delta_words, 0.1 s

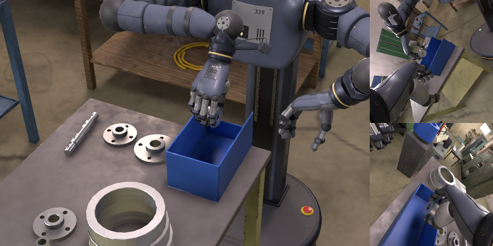R 53 898 1171, 0 100 0, -44 0 -90, 40, tips 14 19 124, 21 74 125, 3 74 126, -13 70 122, -27 68 109. L 242 862 1036, -24 94 -24, 72 0 -70, 47, tips 15 -16 124, 21 -78 125, 4 -78 125, -12 -78 122, -28 -80 110. Camera 1075, -1 62 79, 100 2 0

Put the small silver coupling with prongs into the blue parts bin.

R right 1 down 10 away 1 tipaway 0 close 15t502543483i499474492m501484496r501492498l500500500 L left 1 close 1t501500500i500500500m500500500r500500500l500501500
